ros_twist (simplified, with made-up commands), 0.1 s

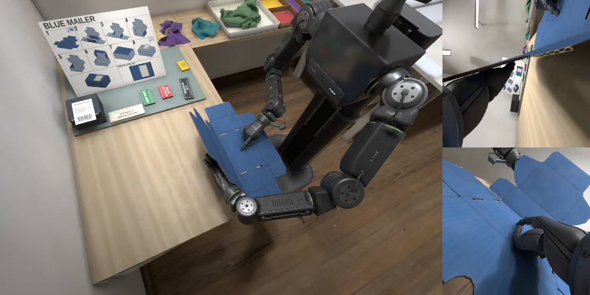R 369 -1 766, 31 17 -94, 92 19 34, 0, tips 28 66 79, 25 96 100, 4 34 53, -9 32 50, -19 31 46. L 612 106 851, 52 -52 -67, 32 85 -41, 24, tips 46 -87 62, 22 -118 85, 4 -129 86, -15 -122 82, -33 -103 72. Base. Camera 752 354 1597, -28 -41 -87, -90 42 9

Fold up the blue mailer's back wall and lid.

right_twist: {linear: {x: 0.000, y: 0.000, z: 0.000}, angular: {x: 0.00, y: 0.00, z: 0.00}}
right_gripper: {position: 0.000}
right_thumb: {thumb_x: 0.000, thumb_y: 0.000, thumb_z: 0.000}
right_index: {index_x: -0.005, index_y: -0.012, index_z: 0.007}
right_middle: {middle_x: 0.000, middle_y: 0.000, middle_z: 0.000}
right_ring: {ring_x: 0.000, ring_y: 0.000, ring_z: 0.000}
right_little: {little_x: 0.000, little_y: 0.000, little_z: 0.000}
left_twist: {linear: {x: -0.147, y: -0.044, z: -0.096}, angular: {x: 0.38, y: 0.53, z: -0.29}}
left_gripper: {position: 0.024}
left_thumb: {thumb_x: 0.000, thumb_y: 0.000, thumb_z: 0.000}
left_index: {index_x: 0.000, index_y: 0.000, index_z: 0.000}
left_middle: {middle_x: 0.000, middle_y: 0.000, middle_z: 0.000}
left_ring: {ring_x: 0.000, ring_y: 0.000, ring_z: 0.000}
left_little: {little_x: 0.000, little_y: 0.000, little_z: 0.000}
cmd_vel: {linear: {x: 0.000, y: 0.000}, angular: {z: 0.00}}
